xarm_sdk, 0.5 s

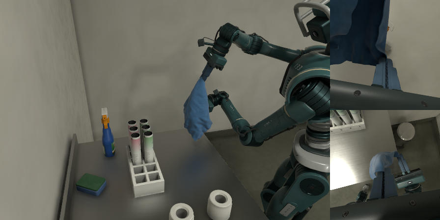R 465 159 334, 39 12 -91, 68 -71 19, 2. L 552 115 156, 59 81 -3, 76 -54 37, 2. Camera 131 1067 668, 45 -77 -46, -86 -50 0
right.set_servo_cartesian([465.1, 159.0, 333.6, 168.0, -21.1, 48.0])
right.set_gripper_position(14)
left.set_servo_cartesian([551.9, 114.6, 156.1, 94.0, -68.3, 140.2])
left.set_gripper_position(14)

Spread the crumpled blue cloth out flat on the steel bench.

right.set_servo_cartesian([465.1, 159.0, 333.6, 168.1, -21.2, 47.9])
right.set_gripper_position(0)
left.set_servo_cartesian([551.7, 114.7, 156.1, 94.0, -68.4, 140.2])
left.set_gripper_position(0)
